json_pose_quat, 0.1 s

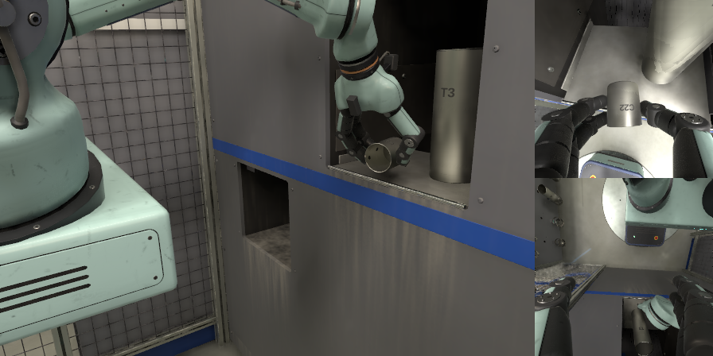R 360 -251 755, 0 0 -100, 0 100 0, 152, tips 0 -92 177, 15 90 178, -15 90 178. L 638 -70 390, 50 17 -85, 23 -97 -6, 47, tips 0 35 176, 15 -34 178, -15 -34 177. Camera 92 -584 559, 48 83 -28, 86 -51 -5
{"right": {"position": [0.360, -0.251, 0.755], "rotation": [0.000, 0.000, -1.000, -0.001], "gripper": 0.152, "thumb": [0.000, -0.092, 0.177], "index": [0.015, 0.090, 0.178], "middle": [-0.015, 0.090, 0.178]}, "left": {"position": [0.638, -0.070, 0.390], "rotation": [0.061, -0.955, -0.104, -0.269], "gripper": 0.047, "thumb": [0.000, 0.035, 0.176], "index": [0.015, -0.034, 0.178], "middle": [-0.015, -0.034, 0.177]}}

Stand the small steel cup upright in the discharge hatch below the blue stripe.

{"right": {"position": [0.360, -0.250, 0.755], "rotation": [0.000, 0.000, -1.000, 0.000]}, "left": {"position": [0.600, -0.049, 0.398], "rotation": [0.083, -0.956, -0.026, -0.281], "gripper": 0.032, "thumb": [0.000, 0.018, 0.171], "index": [0.015, -0.020, 0.175], "middle": [-0.015, -0.021, 0.175]}}
